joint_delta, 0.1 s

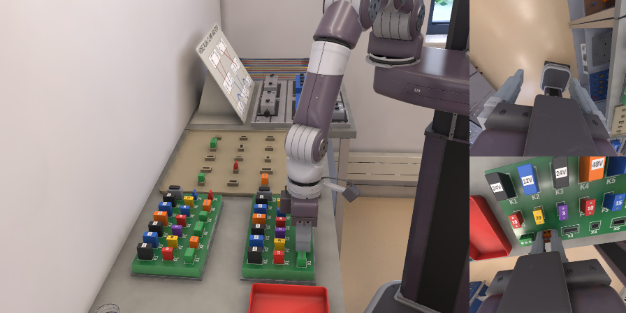R joints -1 59 21 69 0 30 62, 529 -177 48, 0 0 -100, -87 -49 0, 16. L joints 1 37 24 76 0 43 -1, 524 196 193, 0 0 -100, 0 -100 0, 94. Torso joints 831. Base. Camera 1205 176 644, -70 -54 -46, -59 81 -4

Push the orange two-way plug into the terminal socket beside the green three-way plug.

R500500500500500501500515 L500499500501500500500500 B500500500
